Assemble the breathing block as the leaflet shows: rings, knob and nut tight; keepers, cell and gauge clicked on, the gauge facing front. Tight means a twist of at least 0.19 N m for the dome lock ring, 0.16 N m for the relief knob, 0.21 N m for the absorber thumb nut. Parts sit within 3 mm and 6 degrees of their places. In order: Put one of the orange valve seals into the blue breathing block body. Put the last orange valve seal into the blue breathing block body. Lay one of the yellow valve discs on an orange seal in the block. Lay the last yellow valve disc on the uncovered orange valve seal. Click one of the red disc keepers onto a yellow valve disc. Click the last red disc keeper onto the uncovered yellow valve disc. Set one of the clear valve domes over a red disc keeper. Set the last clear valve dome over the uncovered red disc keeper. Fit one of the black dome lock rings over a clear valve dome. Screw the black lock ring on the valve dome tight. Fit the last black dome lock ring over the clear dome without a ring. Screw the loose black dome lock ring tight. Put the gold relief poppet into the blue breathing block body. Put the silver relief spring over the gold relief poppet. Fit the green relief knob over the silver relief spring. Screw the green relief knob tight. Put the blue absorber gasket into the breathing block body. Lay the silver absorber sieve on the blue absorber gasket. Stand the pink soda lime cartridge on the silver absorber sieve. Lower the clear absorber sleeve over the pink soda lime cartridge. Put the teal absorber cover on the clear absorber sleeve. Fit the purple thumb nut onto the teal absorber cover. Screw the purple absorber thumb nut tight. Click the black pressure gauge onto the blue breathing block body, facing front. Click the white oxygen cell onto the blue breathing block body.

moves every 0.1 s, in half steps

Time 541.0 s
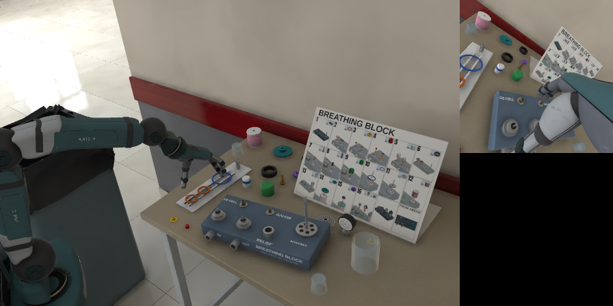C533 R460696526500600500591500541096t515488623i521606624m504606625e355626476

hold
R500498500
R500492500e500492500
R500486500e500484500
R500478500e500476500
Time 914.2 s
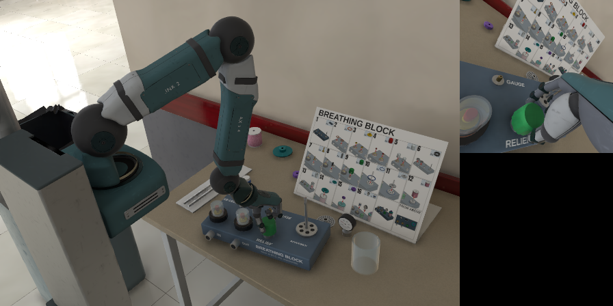C533 R505722500500600500593500537021t500521625i529568626m506545569e494582492

Rt514506499i491494498
Rt514507499i490493498m500500501
Rt514508499i491492498
Rt512510498i494491498
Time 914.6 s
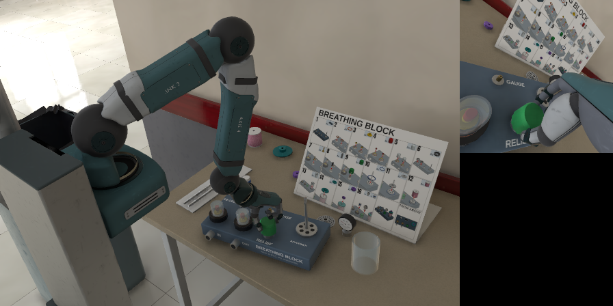C533 R505722500500600500593500537026t512517625i516572626m506545570e494582492

Rt507500500i496500500
Rt504498500i498503500
Rt503496500i499504500
Rt499497500i502503500
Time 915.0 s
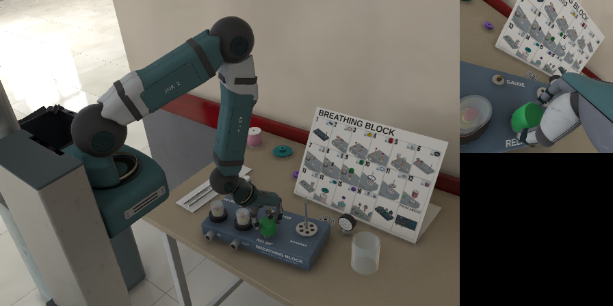C533 R505721500500600500593500537031t517514625i514575626m506545570e494582492

Rt491499500i510501500
Rt483503500i517497500
Rt480507500i518493500
Rt487509500i512492500
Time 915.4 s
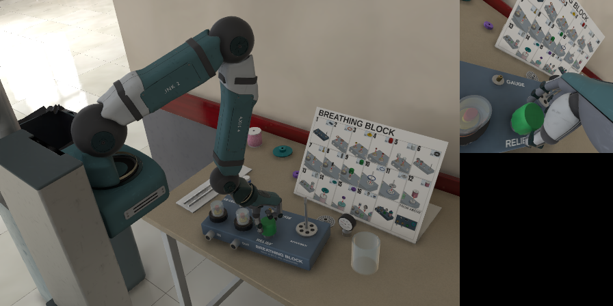C533 R505721500500600500593500537029t501515625i530573626m506545570e494582492

Rt496510500i503491499
Rt505512500i497489499
Rt507511500i494489498
Rt508507500i495492498
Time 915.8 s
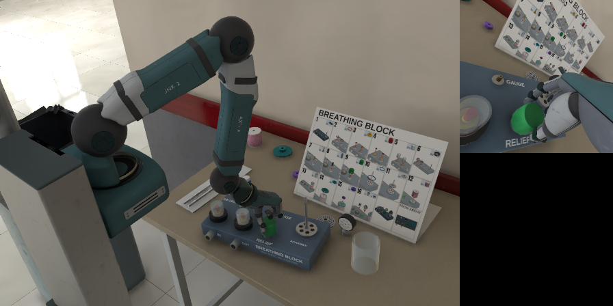C533 R505721500500600500593500537016t497524625i533566626m506545570e494582492

Rt509505500i494493498
Rt510505500i493494498
Rt512505499i492495498
Rt513505499i491495498
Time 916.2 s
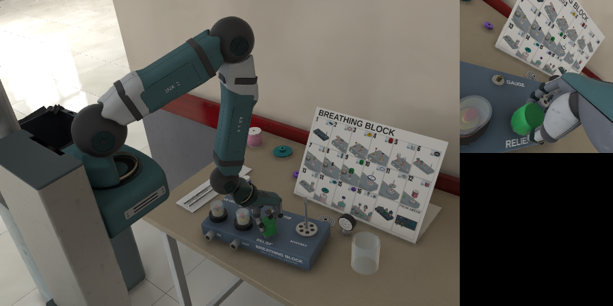C533 R505722500500600500593500537021t502521625i527569626m506545570e494582492

Rt513506499i490494498
Rt513507499i490493498
Rt512509498i492492498
Rt510510498
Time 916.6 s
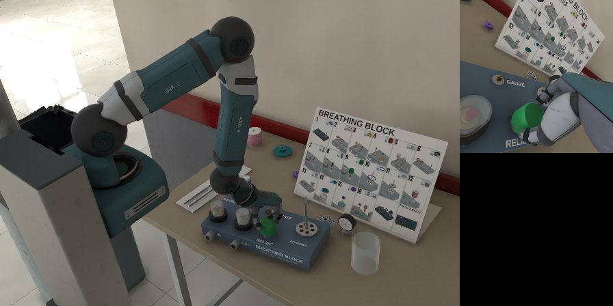C533 R505722500500600500593500537026t512517625i516571626m506545570e494582492

Rt505499500i498502500
Rt503496500i499505500
Rt501495500i500505500
Rt494497500i506503500
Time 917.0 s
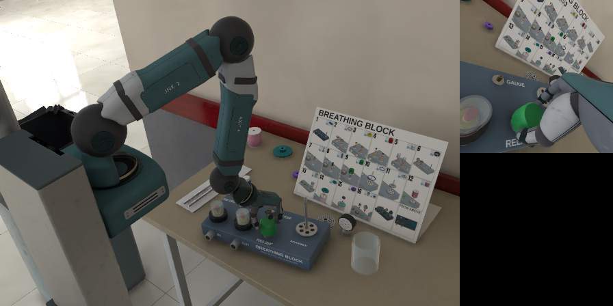C533 R505721500500600500593500537031t517514625i514576626m506545570e494582492

Rt485501500i514498500
Rt480506500i519494500
Rt483509500i515492500
Rt492509500i507492500
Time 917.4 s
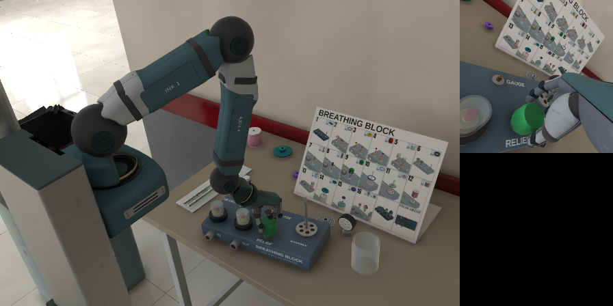C533 R505721500500600500593500537024t496518625i534570626m506545570e494582492

Rt502511500i499490499
Rt507512500i495489498
Rt508508500
Rt508506500i494492498
Rt509505500i493493498
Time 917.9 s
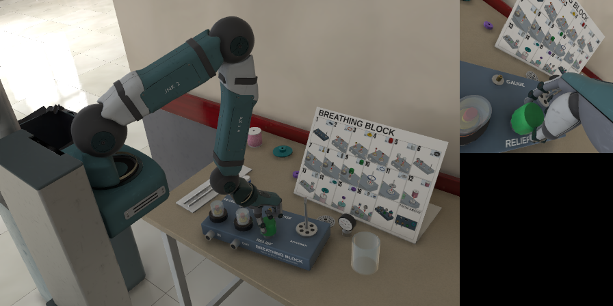C533 R505722500500600500593500537017t497524625i533566626m506545570e494582492

Rt511505500i492494498
Rt513505499i491494498
Rt514506499i490494498
Rt514507499i490493498
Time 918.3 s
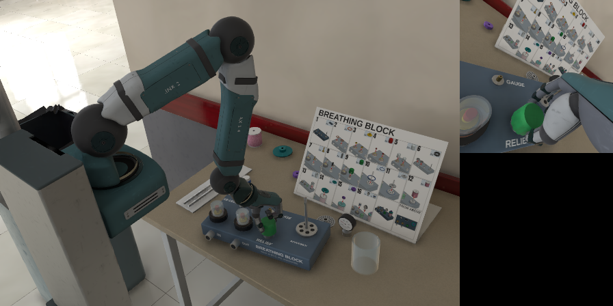C533 R505722500500600500593500537023t505519625i524571626m506545570e494582492

Rt513508499i491492498
Rt511510498
Rt507500500i497500500
Rt504497500i499503500
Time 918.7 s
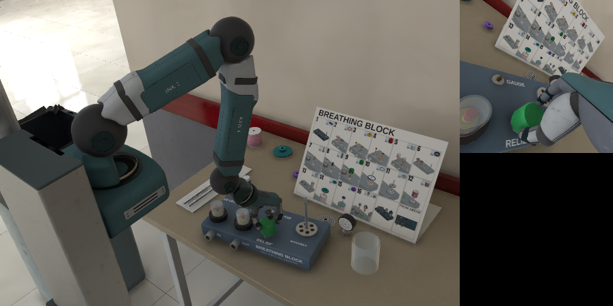C533 R505722500500600500593500537026t514517625i514572626m506545570e494582492

Rt502496500i499504500
R500500500t497497500i503503500
Rt489499500i511500500
Rt482504500i518496500
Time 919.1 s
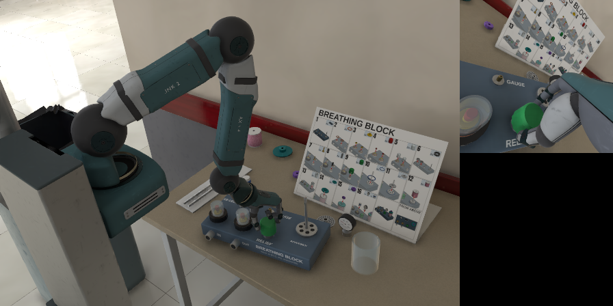C533 R505722500500600500593500537032t513513625i518576626m506545570e494582492

Rt481507500i518493500
Rt488509500i510492500
Rt498510500i502491499
Rt505512500i495489498
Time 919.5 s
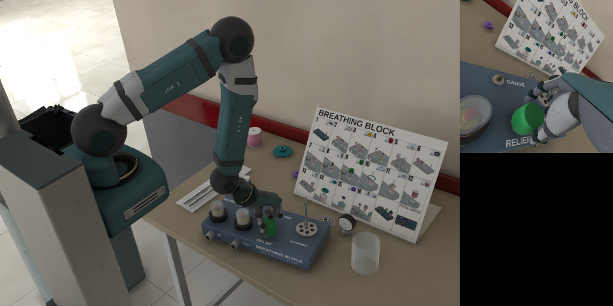C533 R505722500500600500593500537020t495521625i534568626m506545570e494582492

Rt507511500i495490498
Rt508507500i495492498
Rt509505500i494493498
Rt511504500i493494498
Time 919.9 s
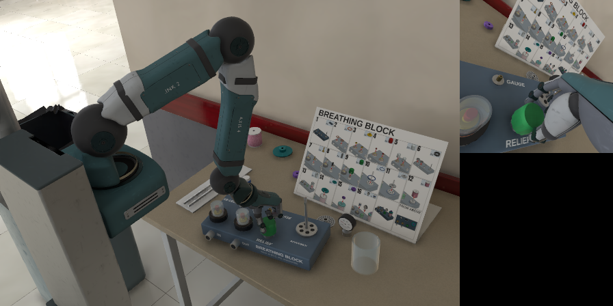C533 R505722500500600500593500537018t499523625i531567626m506545570e494582492

Rt512505499i491495498
Rt513505499i490495498
Rt514507499i490494498
Rt513508499i491493498
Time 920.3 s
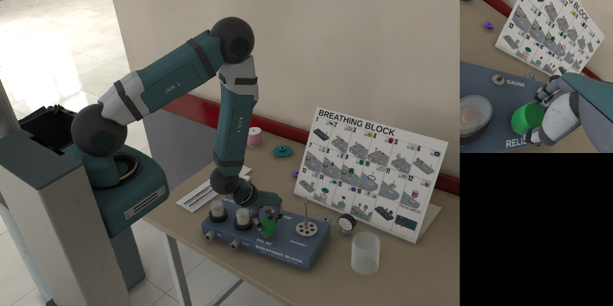C533 R505722500500600500593500537024t507518625i521571626m506545570e494582492

Rt512509498i494492498
hold
Rt505498499i498502500
Rt503496500i499505500
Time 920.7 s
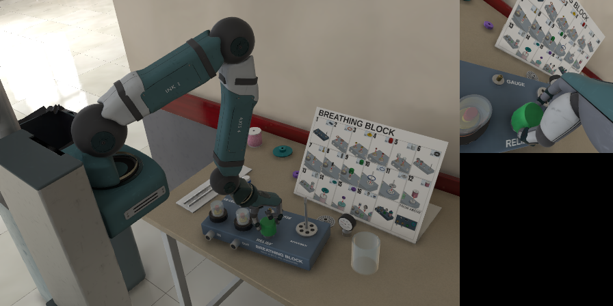C533 R505722500500600500593500537028t516516624i514573625m506545570e495583492

Rt499496500i500505500
Rt491498500i507502500
Rt483502500i515498500
Rt480506500i519494500
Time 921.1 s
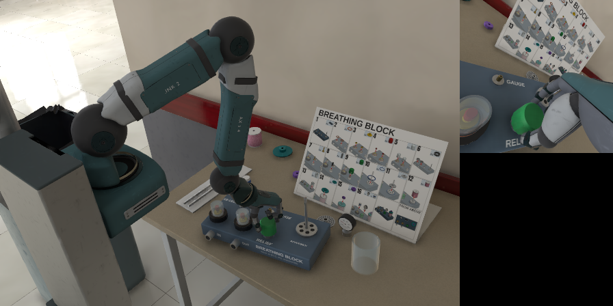C533 R505722500500600500593500537031t505514625i524575626m506545570e494582492

Rt485508500i514492500
Rt495510500i506491500
Rt503512500i498489499
Rt507512500i494489498
